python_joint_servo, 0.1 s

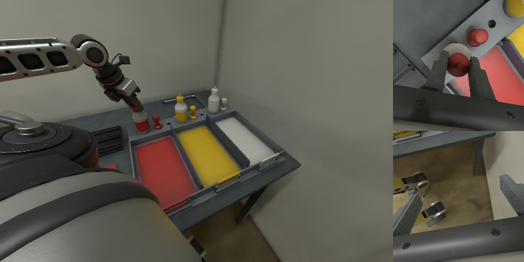R joints 84 67 -58 123 109 -80 -10, 379 -172 1054, 20 51 -84, 93 -36 0, 110. L joints 68 123 -67 122 96 -68 18, 273 514 973, 33 9 -94, 27 -96 0, 28. Torso joints 361. Base. Head 42 42. Camera 102 56 1241, 55 50 -67, 67 -74 0
right.servo_j([1.464, 1.175, -1.014, 2.149, 1.903, -1.403, -0.177])
right.gripper.move(0.110)
left.servo_j([1.192, 2.152, -1.169, 2.135, 1.678, -1.192, 0.318])
left.gripper.move(0.028)
torso.move(0.361)
base.move(0.000, 0.000, 0.000)
head.move(0.733, 0.733)

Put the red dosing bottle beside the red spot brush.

left.servo_j([1.191, 2.152, -1.178, 2.137, 1.673, -1.182, 0.319])
left.gripper.move(0.019)
